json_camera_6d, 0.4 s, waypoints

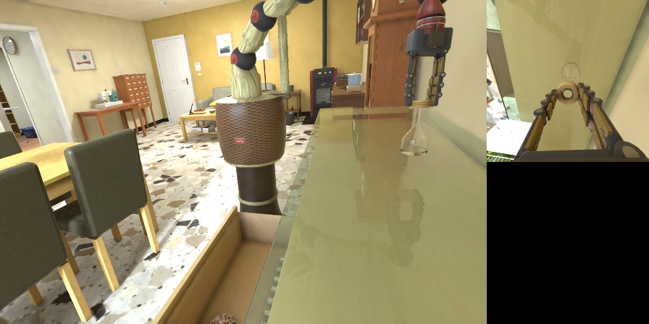R 498 -178 719, -1 98 18, 98 4 -17, 45. Camera 784, -11 -93 -35
{"arm": {"position": [0.498, -0.178, 0.719], "rotation": [0.174, -0.174, 0.969, 0.985, 0.043, -0.169], "gripper": 0.045}}

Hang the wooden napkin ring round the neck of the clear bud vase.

{"arm": {"position": [0.502, -0.151, 0.725], "rotation": [0.157, -0.356, 0.921, 0.987, 0.035, -0.155], "gripper": 0.035}}
